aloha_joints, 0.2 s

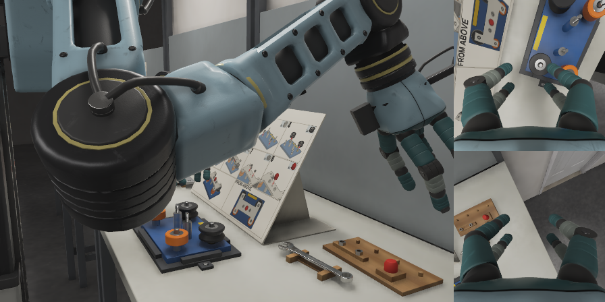R joints -19 45 26 133 -142 95 -54, 403 -426 225, 43 -20 -88, -42 -91 0, 59, tips 19 -38 131, 19 38 131, -19 38 131, -19 -38 131. L joints 0 51 -36 137 -135 82 -107, 299 129 110, 8 -30 -95, -96 -29 1, 52, tips 19 34 131, 19 -34 131, -19 -34 131, -19 34 131. Torso joints 842. Base. Camera -11 -735 353, 42 89 -19, 90 -43 0
[0.008, 0.882, -0.626, 2.389, -2.348, 1.430, -1.865, 0.46, 0.019, 0.034, 0.131, 0.019, -0.034, 0.131, -0.019, -0.034, 0.131, -0.019, 0.034, 0.131, -0.325, 0.782, 0.448, 2.316, -2.475, 1.660, -0.945, 0.53, 0.019, -0.038, 0.131, 0.019, 0.038, 0.131, -0.019, 0.038, 0.131, -0.019, -0.038, 0.131, 0.842, 0.000, 0.000, 0.000]

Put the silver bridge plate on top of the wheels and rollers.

[-0.079, 1.021, -0.458, 2.351, -2.297, 1.384, -1.704, 0.47, 0.019, 0.034, 0.131, 0.019, -0.033, 0.131, -0.019, -0.034, 0.131, -0.019, 0.034, 0.131, -0.325, 0.782, 0.447, 2.316, -2.476, 1.660, -0.944, 0.53, 0.019, -0.038, 0.131, 0.019, 0.038, 0.131, -0.019, 0.038, 0.131, -0.019, -0.038, 0.131, 0.842, 0.000, 0.000, 0.000]
